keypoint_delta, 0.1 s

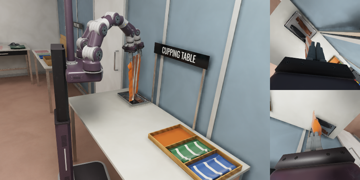R -12 392 1739, 9 98 16, -92 2 40, 2. L 73 392 1944, 25 96 16, 90 -17 -41, 6. Base. Camera 885, 2 36 93, 100 -6 0

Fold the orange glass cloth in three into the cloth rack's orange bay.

R500500500496500502504500498 L500500500496501502504499498
